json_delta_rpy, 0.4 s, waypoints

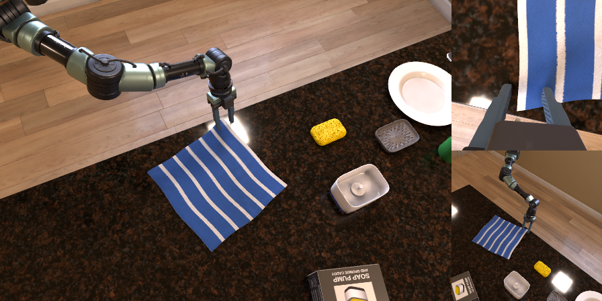R 609 106 925, 20 -14 -97, -60 -80 0, 39. Camera 749 -486 1941, -9 44 -89, 94 33 7

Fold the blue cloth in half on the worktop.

{"arm": {"position": {"x": -3.2, "y": -4.7, "z": -2.5}, "rotation": {"roll": 0.1, "pitch": -0.1, "yaw": -0.1}, "grip": 0.23}}
